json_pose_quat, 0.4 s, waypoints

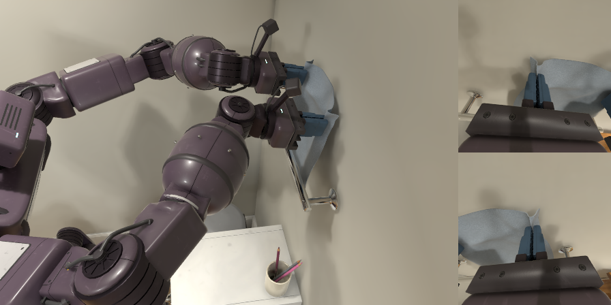R 856 -74 654, 98 0 -22, 0 -100 0, 2. L 858 83 661, 98 1 -21, 2 -100 1, 2. Camera 601 -604 1173, 10 68 -73, 99 -14 1
{"right": {"position": [0.856, -0.074, 0.654], "rotation": [0.003, -0.781, 0.000, -0.625], "gripper": 0.002}, "left": {"position": [0.858, 0.083, 0.661], "rotation": [0.002, -0.778, -0.009, -0.628], "gripper": 0.002}}

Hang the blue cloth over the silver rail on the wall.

{"right": {"position": [0.846, -0.074, 0.570], "gripper": 0.004}, "left": {"position": [0.849, 0.084, 0.577], "gripper": 0.004}}
